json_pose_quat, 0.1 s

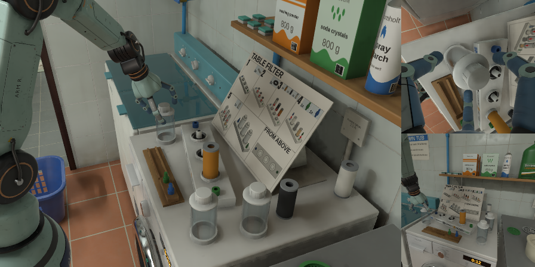R 394 279 116, 40 6 -91, 67 -71 24, 88, tips 0 -52 146, 44 26 146, -46 27 146. Base. Camera 169 -694 659, 29 79 -54, 94 -35 0
{"arm": {"position": [0.394, 0.279, 0.116], "rotation": [0.050, 0.901, 0.380, 0.200], "gripper": 0.088, "thumb": [0.000, -0.052, 0.146], "index": [0.044, 0.026, 0.146], "middle": [-0.046, 0.027, 0.146]}, "base": [0.000, 0.000, 0.000]}

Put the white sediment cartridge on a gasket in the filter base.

{"arm": {"gripper": 0.092, "thumb": [0.000, -0.053, 0.146], "index": [0.047, 0.027, 0.146], "middle": [-0.047, 0.028, 0.146]}}
